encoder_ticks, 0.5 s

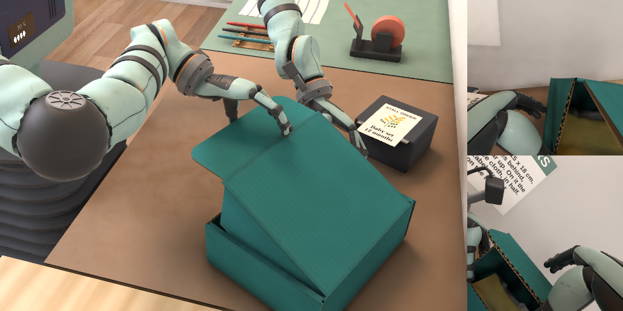R joints 85 40 -82 122 67 -139 159, 516 -73 169, 50 -12 -86, 84 -19 51, 81, tips 13 -9 104, 18 86 105, 3 87 105. L joints 85 41 -94 79 50 -13 116, 619 -4 78, -4 -77 -64, -100 0 7, 78, tips 13 6 104, 18 -84 105, 3 -84 105. Torso joints 226. Base. Camera 657 -693 642, -22 74 -63, 96 28 0
3011,2504,1120,3437,2813,472,3858,81,13,-9,104,18,86,105,3,87,105,3015,2519,979,2952,2622,1902,3372,78,13,6,104,18,-84,105,3,-84,105,226,0,0,2048

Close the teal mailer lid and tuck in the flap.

3009,2505,1108,3431,2779,496,3844,80,13,-8,104,18,88,105,3,88,105,3015,2519,979,2952,2622,1902,3372,78,13,6,104,18,-84,105,3,-85,105,226,0,0,2048
